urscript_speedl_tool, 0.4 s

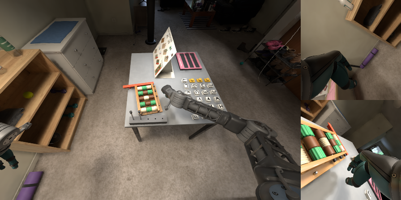R 121 619 450, 16 91 38, -51 -26 82, 21, tips 15 29 124, 24 65 125, 6 65 125, -10 40 66. L -604 510 -9, 2 87 -49, 100 2 7, 21, tips 15 -21 124, 15 -72 125, 7 -44 74, -10 -41 66. Base. Head -20 57. Camera 695, 0 84 54, 100 0 0

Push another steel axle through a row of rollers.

speedl(in_tool([0.024, -0.021, -0.043, -0.39, -0.35, -0.39]), a=5) # right
rq_move(195) # right
set_thumb([0.000, 0.000, 0.000]) # right
set_index([0.000, 0.000, 0.000]) # right
set_middle([0.000, 0.000, 0.000]) # right
set_ring([0.000, 0.000, 0.000]) # right
speedl(in_tool([0.000, 0.000, 0.000, 0.00, 0.00, 0.00]), a=5) # left
rq_move(199) # left
set_thumb([0.000, 0.000, 0.000]) # left
set_index([0.000, 0.000, 0.000]) # left
set_middle([0.000, 0.000, 0.000]) # left
set_ring([0.000, 0.000, 0.000]) # left
set_base([0.000, 0.000, 0.000])
set_head([0.00, 0.00])
